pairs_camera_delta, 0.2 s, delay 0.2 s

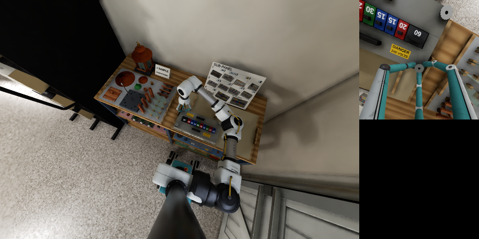R 34 -84 1003, 0 36 93, -87 -45 18, 21, tips 0 -17 199, 15 9 199, -14 8 199. Base. Camera 989, 0 -37 -93

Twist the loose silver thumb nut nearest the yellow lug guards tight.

position x=+0 y=-1 z=-1 rotation rx=-0.1 ry=-17.6 rz=-44.0 grip=+6 thumb thumb_x=+0 thumb_y=-3 thumb_z=+0 index index_x=+2 index_y=+2 index_z=+0 middle middle_x=-3 middle_y=+2 middle_z=+0 | base forward=+0 left=+0 turn_left=+0.0
